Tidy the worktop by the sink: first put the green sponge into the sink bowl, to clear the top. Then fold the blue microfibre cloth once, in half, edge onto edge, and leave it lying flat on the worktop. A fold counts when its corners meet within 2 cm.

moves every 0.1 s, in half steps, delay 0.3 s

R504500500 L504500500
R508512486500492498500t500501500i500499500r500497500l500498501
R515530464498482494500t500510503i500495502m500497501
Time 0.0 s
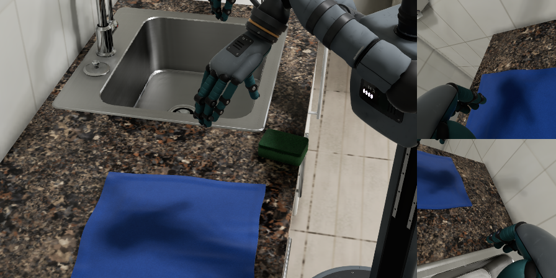C537 R516655567500600500416500446096t515488623i521606624m504606625r487607622l472604602e551643635 L504664490500600500584500554096t515512623i521394624m504394625r487393622l472396602e576639464

R521544448498474492500t500502501i500498501m500497500
R525554441498468490500m500497500r500499500
R527558437498466490500t500498499
R527558437500466490500
R529560439500466490500
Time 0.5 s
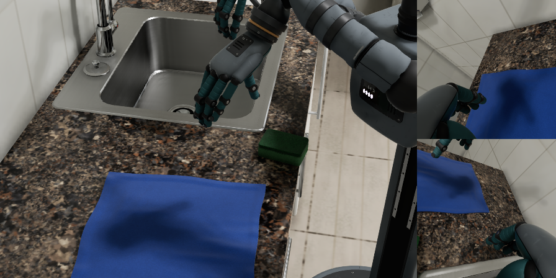C537 R519663559505600500425504434096t515493624i521603625m504604626r487604622l472602603e549644634 L504664491500600500584500554096t515512623i521394624m504394625r487393622l472396602e575639464

R531562439500466490500
R531564441500466488500
R533564441502466488500
R533564445502468490500
R533564447502468492500
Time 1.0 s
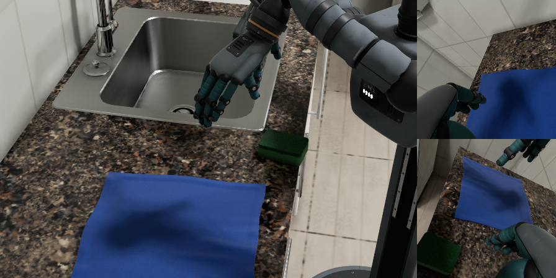C537 R527680542515599504452511413096t515491624i521602625m504603626r488603622l472602603e541640628 L504664490500600500584500554096t515512623i521394624m504394625r487393622l472396602e575639464

R529556453502472492500
R525546461502476494500
R517530476500484496500
R510512490 L504498500
R504502498
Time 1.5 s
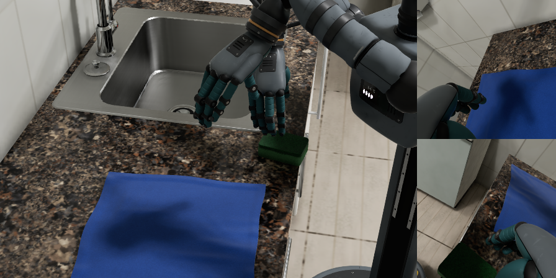C537 R535697529522597513480517404096t515491624i521602625m504603626r488603622l472602603e531632613 L504664490500600500584500554096t515512623i521394624m504394625r487393622l472396602e575639465

hold
hold
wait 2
R504498500
hold
hold
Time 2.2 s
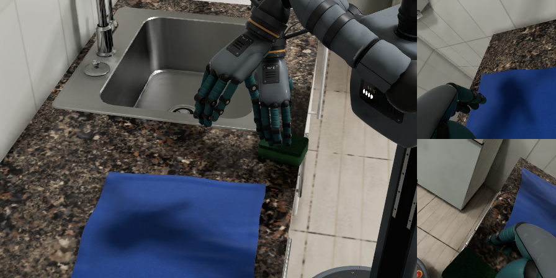C537 R536700527523596514485517403096t515491624i521602625m504603626r488603622l472602603e528631608 L504664490500600500584500554096t515512623i521394624m504394625r487393622l472396602e576639465

R504502498
R504520498
R504540500500502500500
R504546500500504500500
R504544498
R504538498500502500500
R504528500
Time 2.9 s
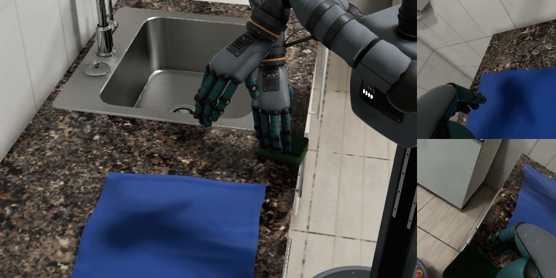C537 R536705527523596513484517403096t515491624i521602625m504603626r488603622l472602603e527631606 L504664490500600500584500554096t515512623i521394624m504394625r487393622l472396602e575639465

R504514502e492506494
R504504500e494506498
Re496504498
hold
Rt500503501i500499500m500498500r500497500
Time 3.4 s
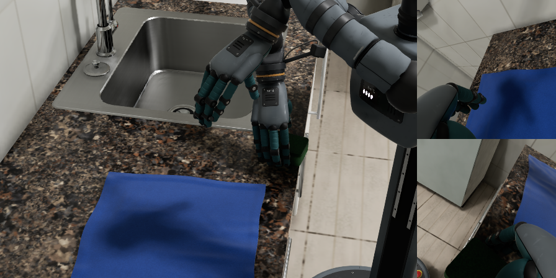C537 R537713526523596513483517403096t515491624i521602625m504603626r488603622l472602603e525631602 L504664490500600500584500554096t515512623i521394624m504394625r487393622l472396602e576639465

Rt500508501i500494500m500492500r500492500l500496502
Rt500511501i500491500m500488500r500488500l500493503
Rt500509500i500493499m500489500r500488500
Ri500492499m500488500r500488500l501496502
Ri500490500m500488500r500489500l501493503
Rt500502498i500489500m500495500r500495500l501488503
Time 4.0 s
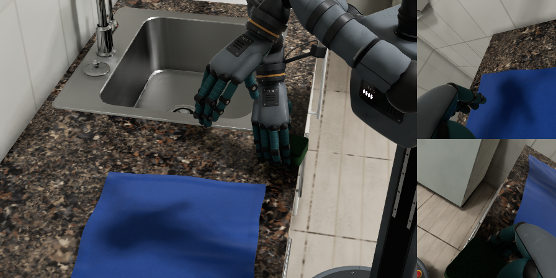C537 R537713526523596513483517403083t515498625i521595626m504596625r488596622l472599605e525631602 L504663490500600500584500554096t515512623i521394624m504394625r487393622l472396602e576639465

Rt500508499i500495500m500495500r500496500
Rt500510500i500496500l500493500
Rt500504500r500494500l500493500
Rt500509500i500492499m500495499r500493500l500493500
Rt501516499i500489499m500493499
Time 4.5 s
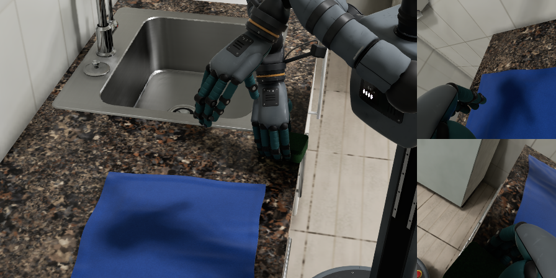C537 R537713526523596513483517403062t515506624i521583626m504582626r488582622l473585609e525631602 L504664490500600500584500554096t515512623i521394624m504394625r487393622l472396602e576639465

R502496500t501517499i500489499m500493499r500496500l500497500
R502480500t501516498i500490499m500492499r500495500l500496500
R502460500t500510498m500493499r500493500l500494500
R504446500t500506499r500493500l500494500
R504440500t500503500i500495500m500495500r500494500l500495500
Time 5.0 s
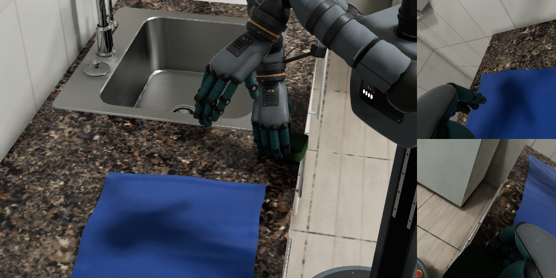C537 R537713526523596513483517403046t515516624i521576625m504577625r488575622l473576609e525631603 L504664490500600500584500554096t515512623i521394624m504394625r487393622l472396602e576639465

R504462500t500503500i500497500
R504488500t500503500r500496499l500498500
Rr500496499l500498500
Rt499504500
R498500502500502500500t499504500
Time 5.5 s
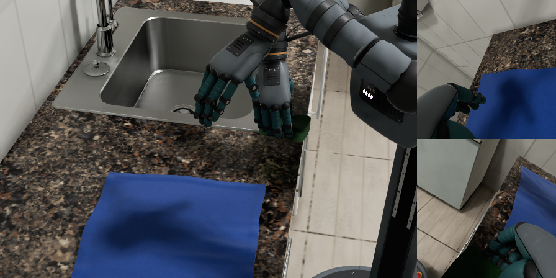C537 R537701527523596513483517403041t516515624i521572625m504571625r487569622l473569609e528632608 L504663491500600500584500554096t515512623i521394624m504394625r487393622l472396602e576639465

R478500518502510500500i500498500
R457502539502518500500
R441502553502524500500
R429502562504528502500
R423502566506530500500t500505500
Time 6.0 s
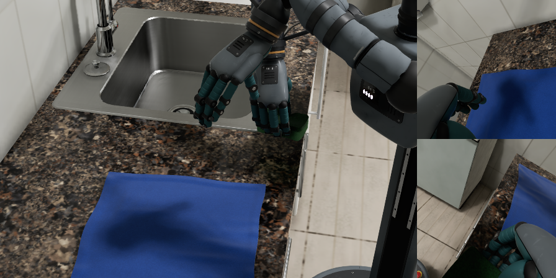C537 R534701528524596513480518404044t515512625i521572625m504570625r487567622l473567609e528633610 L504664490500600500584500554096t515512623i521394624m504394625r487393622l472396602e576639465

R424502568506532500500
R426502568504532500500
R428502570504530500500
R430502574506530500500
R434502576506530500500e508550520
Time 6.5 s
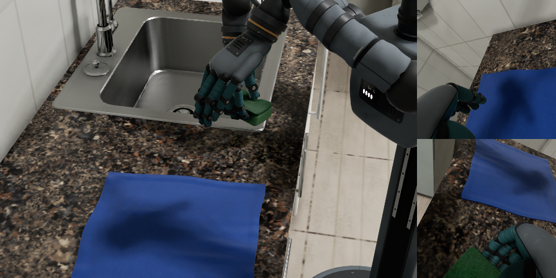C537 R515701545528596508455521413045t515511625i521573626m504570625r487567622l473567609e532647626 L504663491500600500584500554096t515512623i521394624m504394625r487393622l472396602e576639465

R450502567506528500500e516518516
R463502561504524500500e526482513
R467502563504522500500e530468511
R472506575504524500500e538462511
R476516589504530498500
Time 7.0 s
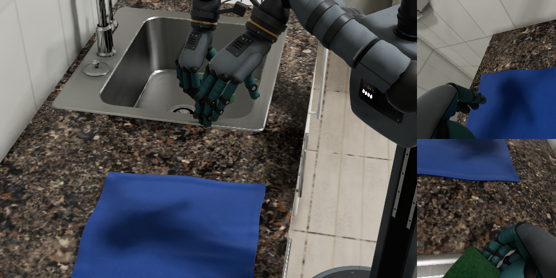C537 R496702563531595503433524430046t516511625i521573626m504570625r487567622l473567609e535662633 L504664491500600500584500554096t515512623i521394624m504394625r487393622l472396602e576639464

R484538584504532498500
R490562568504530498500
R495582542502526498500
R498594520502522500500
R502600508504518500500
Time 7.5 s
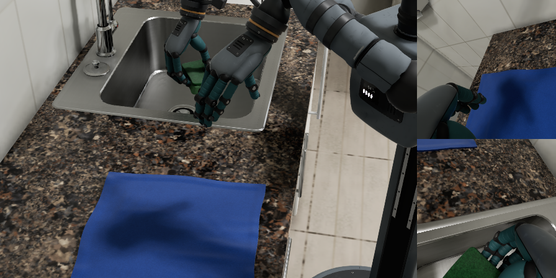C537 R488707584533594497418527450046t516511625i521573626m504570625r487567622l473567609e546652637 L504663491500600500584500554096t515512623i521394624m504394625r487393622l472396602e576639464

R504600502502518500500
R504598500502516498500
R502592500502516500500
R502580500502514500500
R504566500500510500500
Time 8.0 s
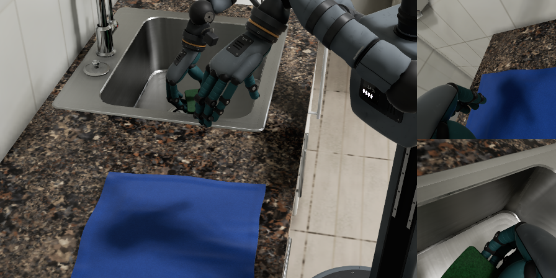C537 R487733591533594492410530469046t516511625i521573626m504570625r487567622l473567609e544654636 L504664490500600500584500554096t515512623i521394624m504394625r487393622l472396602e576639464

R502550500500508500500
R502534500500506500500
R502518500500504502500
hold
R504500500502500500500
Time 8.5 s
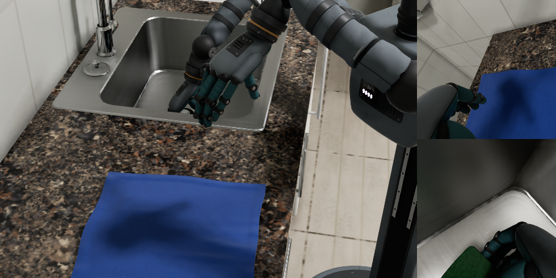C537 R487754590534593488407531480046t516511625i521573626m504570625r487567622l473567609e537663635 L504664490500600500584500554096t515512623i521394624m504394625r487393622l472396602e576639464

hold
L502500500
Ri500498500m500499500
Rt499503499i500503500m500504500r500504501l499505501
Rt499495500i500513501m500514501r500517501l500514501
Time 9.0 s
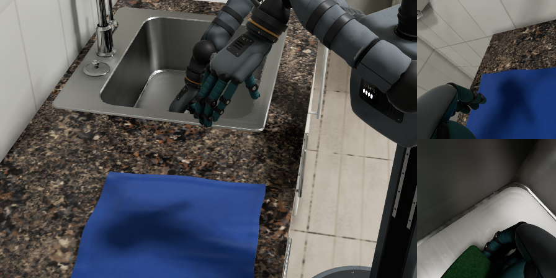C537 R487756591533594488407531481046t516511625i521572626m504570625r487566622l473567609e536664635 L504663490500600500584500554096t515512623i521394624m504394625r487393622l472396602e576639464

Rt500491500i500519500m500518501r500523500l499523499
Rt500491500i500517499m500519500r501518500l499522497
Rt500493499i500511498m500514499r500513499l501514497
Rt500497499i500504499m500513499r500511499l501506498
Rm500511499r500511498
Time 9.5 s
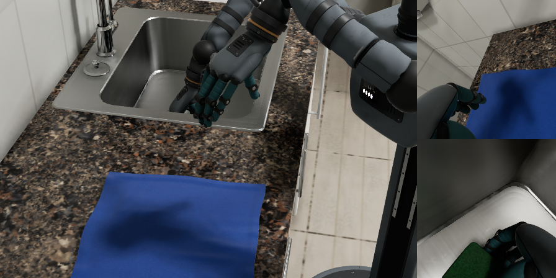C537 R487756591533594489407531481063t515505625i521584627m504581626r487580623l472581610e536664635 L504664490500600500584500554096t515512623i521394624m504394625r487393622l472396602e576639464

R502502498t500501500i500499500m500510499r500510499
R504494498m500508500r500508499
R504482498
R502460498r499500500
R502444500m500496500r500496501
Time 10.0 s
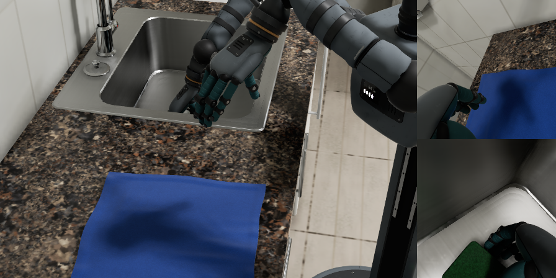C537 R487756591533594489406530482080t515500624i521594625m504594624r488595621l472595607e537664635 L504664490500600500584500554096t515512623i521394624m504394625r487393622l472396602e575639465

R506458500m500495500r500495501
Rm500495500
hold
hold
R502464498500488504500t500503500i500496500m500497500r500498500l500498501 Lt500498501i500502501m500502500r500502500l500501501
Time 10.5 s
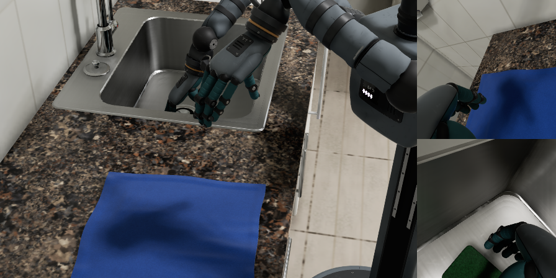C537 R487747591533594489407531481080t515500624i521594625m504596625r488596622l472595607e540658635 L504663490500600500584500554096t515512623i521394624m504394625r487393622l472396602e576639464

R504426498500474510500t500509500i500490500m500492500r500493500l500493502 Lt500493501i500507501m500508500r500508500l500505503
R506408498502468512500t500513500i500486500m500487500r500488500l500489502 Lt500489501i500511501m500512500r500512500l500508504
R506406496502466510500t500512500i500488500m500488500r500488500l500489501 Lt500488500i500513500m500512500r500512500l500508504
R502408498500466510500t500504500i500494500m500494500r500490500l500494500 Lt500488500i500511500m500512500r500512500l501508504
R502410496498466512500t500503500i500497500m500496500r500495500l500495500 Lt500488500i500511500m500512500r500512500l501507503
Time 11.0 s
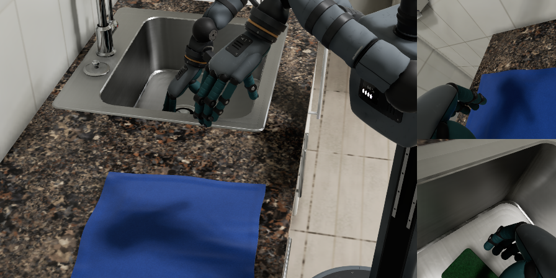C537 R487739591531595492408528473072t515503624i521589625m504591625r488592622l472592608e543654636 L504664491500600500584500554096t515509624i521397625m504397625r488396622l472397603e576639464

R498416490498466512500t500503500m500497500r500497500 Lt500486500i500512500m500512500r500512500l501510502
R492424484498466512500l500498500 Lt500498500i500502500m500503500r500506500l500507501
R485436472496466510500t500507499i500496500 Lt500490500i500504500m500502500r500505500l500508500
R477446465496468510500t500501500i500499500 L504502500t499500500m500502500r500502500l499500500
R469460455496468512500t500507499i500497500m500498500 L510518504500496502500t500497500i500505500m500505500r500504500l500504500
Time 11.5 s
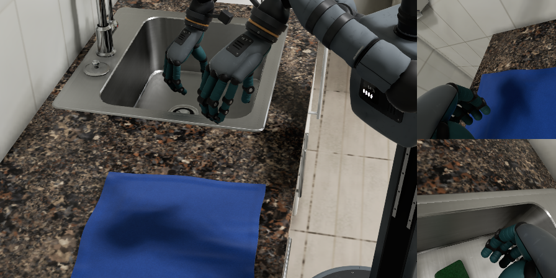C537 R486714590521598501419518444049t515514624i521578625m504579625r488578622l472580609e551650638 L504663491500600500584500554058t515490624i521417625m504416625r488416622l473411609e576639464

R463472447496466512500t500498501i500502501m500500501 L518532510500490502500i500501500m500502500
R461482445496470510500 L522528517498488502500t501485498i500507499m500503499
R463492449494476508500i500502500 L525516527498488502500t500499500i500502500m500502500
R463496449494478506500e418612432 L529512533500488502500t500494500i500505500m500503500e500484516
R459496435494476508500 L533514537500488500500t500506501i500498501m500501501e504472522
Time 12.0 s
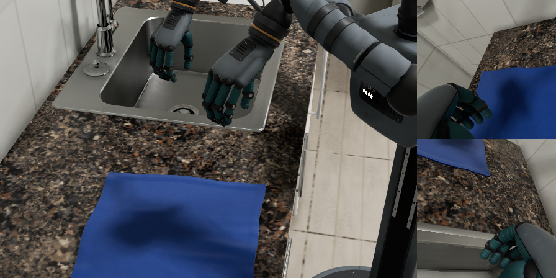C537 R478701579509600502440508421041t515520624i521575625m504576625r488578622l472579609e539661636 L506667492499600500582501557049t515485624i521422626m504421625r488422622l473419609e576640463

R454494415494474508500 L535520533498486500500i500498500e505472524
R456494407496474508500 L528536517498486502500t500504500e502484514
R462494405496478508500 L522554504500488502500e498504500
R466494403496484506500 L518560494500492500500
R470494403496490504500 L516560490500492500500
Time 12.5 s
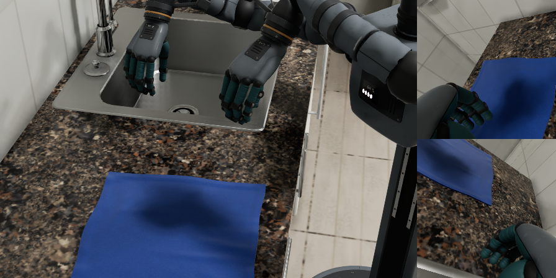C537 R465699561503600498460499408046t515517625i521577625m504577626r488578622l472579609e518685616 L513672501498600498574503567043t515482625i521424626m504423626r488423622l473420609e577635467

R476494403498494504500 L514560490500492500500
R480496400498496502500 L512560492498494500500
R482496400 L510556494498494500500
R484500402 L508552494500494502500
R486514410 L508548496500494502500
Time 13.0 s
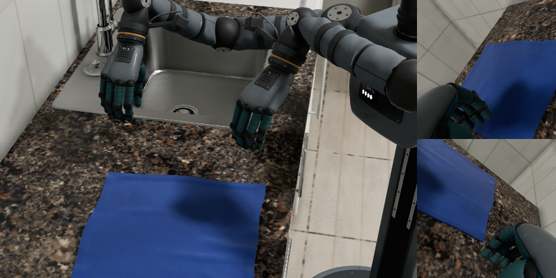C537 R455698534499600496474496404046t515517625i521577625m504577626r488578622l472579609e506684591 L517689499497600497568504573045t515483624i521423625m504423626r488423622l473420609e576639464

R488530424 L508542496500494500500
R493542454 L504534498500496500500e488512506
R498544480 L502528500500496500500
R502528496 L504514502
hold
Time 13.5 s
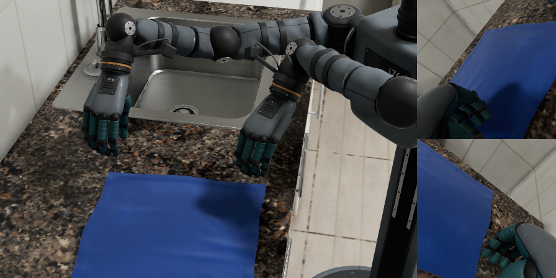C537 R450701509500600496475496403046t515517625i521577625m504577626r488578622l472579609e505677568 L518703498497600496563505577045t515483624i521423625m504423626r488423622l473420609e572645463

hold
hold
hold
L502500500
hold
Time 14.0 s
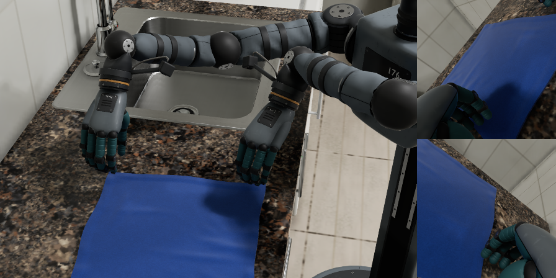C537 R449707506499600495474495403046t515517625i521577625m504577626r488578622l472579609e505680567 L519707498497600496562505578045t515483624i521423625m504423626r488423622l473420609e571646464

R506500502 L504498500
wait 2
R506500500 L504502498
R506516500 L502518498
R504534500 L502534500
R502538500 L502538500
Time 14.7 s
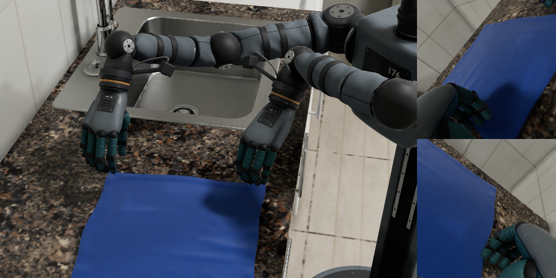C537 R449707506499600495474495404046t515517625i521577625m504577626r488578622l472579609e505680567 L519707498497600496562505578045t515483624i521423625m504423626r488423622l473420609e571646464

R504534500 L502534498
R506524500 L502526500
R504516500 L504518500
R504508500 L504508500
L504504500
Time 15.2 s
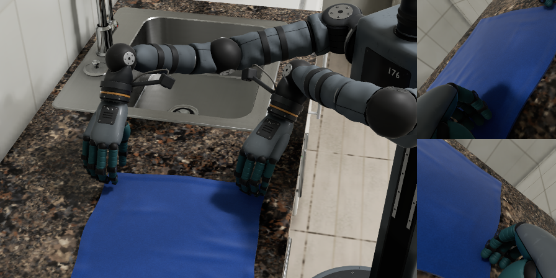C537 R449715506499600495474495403046t515517625i521577625m504577626r488578622l472579609e506685568 L518715498497600496562505578045t515483624i521423625m504423626r488423622l473420609e570650464

Lm500500499
Rt500500499m500499499
Rt500504499i500497500m500497499r500497500l500497500 Lt500497500i500503500m500504500r500503500l500502500
R504502498t500506500i500495500m500495500r500495500l500495500 L502504498t500495500i500505500r500505500l500504500
R504502496t500505500r500495500l500495500 L500504494i500505500m500505500r500505500
R504500494t500504500i500495500m500496500r500495500l500495500 L498504492i500505500m500505500r500505500l500504500
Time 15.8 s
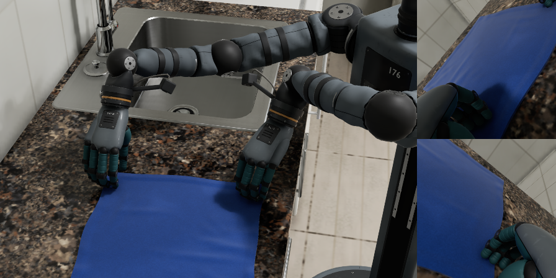C537 R449716506499600495474495403046t515517625i521577625m504577625r488578622l472579609e506686568 L518717498497600496562505578045t515483624i521423625m504423625r488423622l473420609e569651464

R502502494t500504500i500495500m500495500r500495500l500495500 Lt500496500i500505500m500505500r500505500l500504500
R502502494t500504500i500495500m500495500r500495500l500495500 L500504494t500495500i500505500m500505500r500505500l500504500
R502500494t500504500i500495500m500496500r500495500l500495500 L500504492i500505500m500505500r500505500l500504500
R502500494t500505500i500495500m500495500r500495500l500495500 L500504492t500495500i500505500m500505500r500505500l500504500
R504502494t500505500i500495500m500496500r500495500l500495500 L500504492498500500500t500494500i500505500m500505500r500505500l500505500
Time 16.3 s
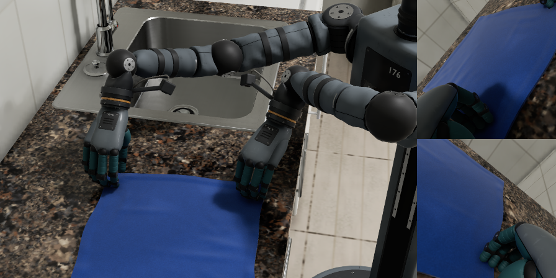C537 R449717505499600495474495403034t515521624i521570625m504571625r488571622l472572609e506685567 L518717497497600497562505578037t515481624i521429625m504430625r488430622l473426609e569652463

R504500494t500505500i500495500m500496500r500495500l500495500 L500504492t500494500i500505500m500505500r500505500l500505500
R502500496t500505500i500495500m500496500r500495500l501495500 L500504492t500493500i500506500m500505500r500505500l500505500
R502500494t500505500i500495500m500496500r500495500l501495500 L500504494t500493500i500506500m500505500r500505500l500505500
R502500494t500505500i500495500m500496501r500494500l500495500 L500504494t500493500i500506500m500505500r500505500l500505500
R504500494t500505500i500495500m500496501r500494500l500495500 L500504494t500493500i500506500m500505500r500505500l500506500
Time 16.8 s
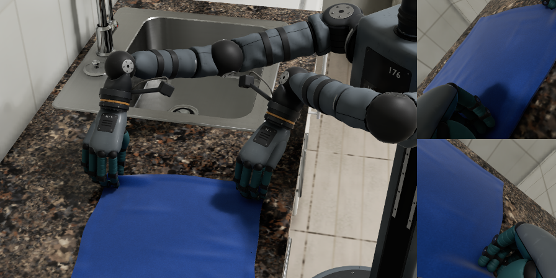C537 R449717504499600495474495403021t515527624i521563625m504564625r488563622l472564609e506684565 L517716496497600496562505578025t515477625i521437626m504437625r488438622l473433609e570652463

R504500496t500505500i500495500m500496501r500494500l500495500 L500504494t500492499i500507499m500505500r500505500l500506500
R504500496t500505500i500495500m500495500r500494500l500495500 L500504494t500492499i500507499m500505500r500505500l500506500
R504502496t500506500i500494500m500495500r500494500l500495500 L500504494t500493499i500506499m500505500r500506500l500506500
R504502498t500507499i500494499m500495500r500495500l500495500 Lt500493499i500505499m500505500r500506500l500506500
R504498500t500508499i500494498m500495500l500496500 L504502498t500497499i500506499m500505500l500506500
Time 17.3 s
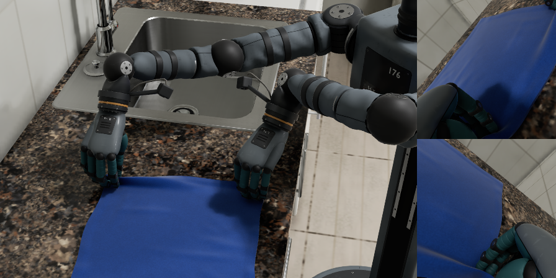C537 R448716502499600495474495404007t515534625i521555626m504556625r488554622l472556609e507683563 L515716494496600496562506578008t515468625i521445626m504444625r488445622l472441609e570652462

R506488504500500502500t500504499i500497499m500494500 L504488502m500506500
R506470508498500504500t500512497i499494498m500498499 L504472506t501482495i499508497m500504498
R508448514494502506500t502526490i498486495m500494496 L504450510500502502500t503467487i498514493m500506495e508470508
R508432518494502506500t504539482i497480491m500491494 L506434514500504502500t505457479i497520490m501509493
R510428522494502506500t505541478i497477489m501489493 L508426518500504502500t504459480m501510494
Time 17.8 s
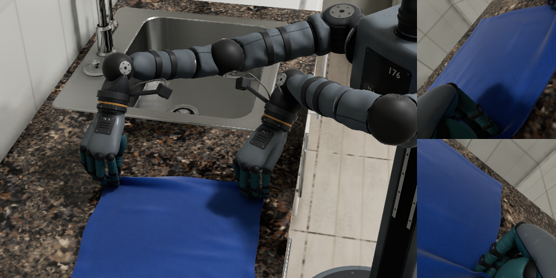C537 R448716501498600495474495403002t515535626i522552626m504551627r488548622l472549609e507682562 L515716494497600496562505578004t515469626i522449626m504450626r488453622l472450610e570652462

R511426524494502506500m501489494 L506426520
R509430530494502506500t505540479 L507428526500502502500
R509432532494502506500 L507432530500504502500
R509438534494500506500 L507438528
R509444530496500506500t505540479e501480524 L507446526500502500500i497523489
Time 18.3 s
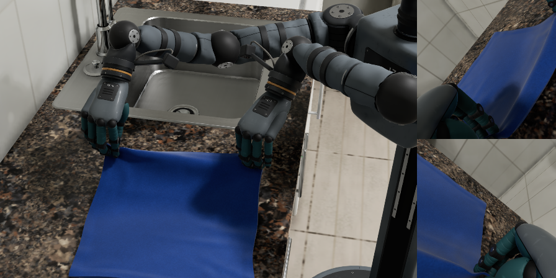C537 R449698506492599490473488404000t515538625i522551626m505551626r488547622l472549609e505680570 L516698498495600496564506577001t516464625i522448626m504449625r488453622l472451610e573642465

R509456526496502504500 L506458520500502502500
R506468520498502504500 L506468514500502502500
R506482508 L504482508
R504494502500500500500
hold
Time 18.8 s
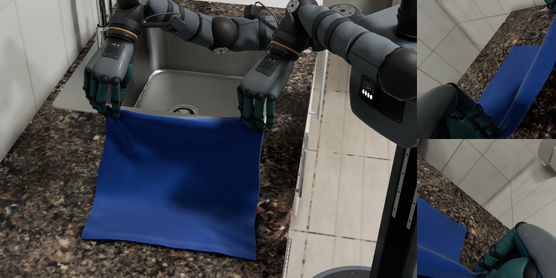C537 R450682515487598485473482406000t515538625i522551626m502550625r488547622l472549609e504676578 L517682505494600496566507575001t516464625i521448626m504449625r488453622l472451610e574636470

hold
hold
R506498500
L504500500
L506500500
hold
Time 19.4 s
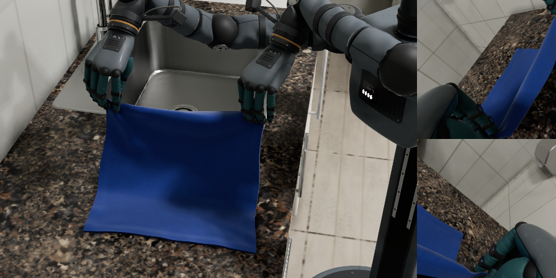C537 R450680516486598485473481406000t515538625i522551626m502550625r488547622l472549609e504675578 L517680506494600496566507575001t516464625i521447626m504449625r488453622l472451610e574635471

hold
hold
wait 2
R500510482498502502500 L500510478500502500500e506504484
R497520462496502504500 L497522454e513512466
R497530446496502506500 L495532438500504502500
